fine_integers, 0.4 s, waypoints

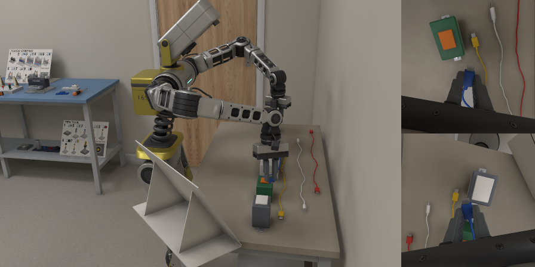R 479 -371 155, 3 -17 -98, -90 -44 4, 17. L 482 205 153, 4 6 -100, 89 -45 1, 17. Base. Camera 529 -1581 806, -22 90 -37, 98 22 -4
47907,-37141,15473,25525,-15917,1810,1678,48212,20524,15298,-26468,-16306,-971,1681,0,0,0

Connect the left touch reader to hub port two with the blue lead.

38013,-25951,14958,28951,-9819,2223,7,38161,26520,14866,-29608,-9792,-979,0,-4,-1,0
